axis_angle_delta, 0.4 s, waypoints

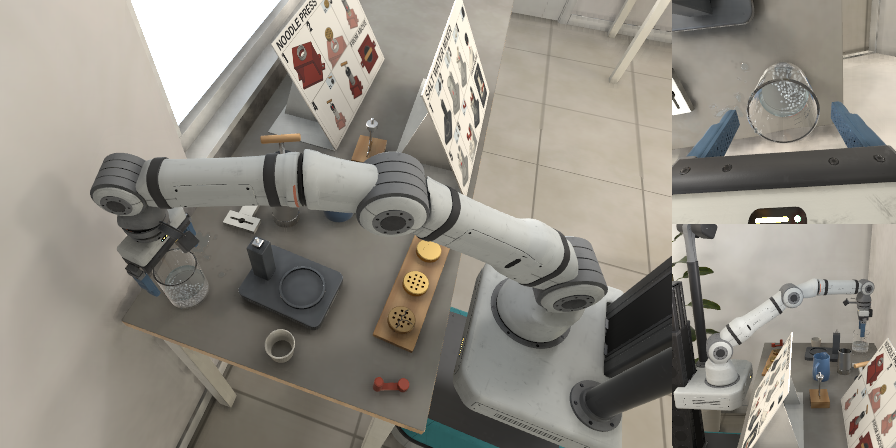R 725 252 109, 0 0 -100, 6 100 0, 102. Base. Camera 312 505 794, 21 -54 -82, -93 -37 1

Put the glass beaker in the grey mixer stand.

position: 0.0 -0.1 -3.8
base: 0.1 0.0 0.0
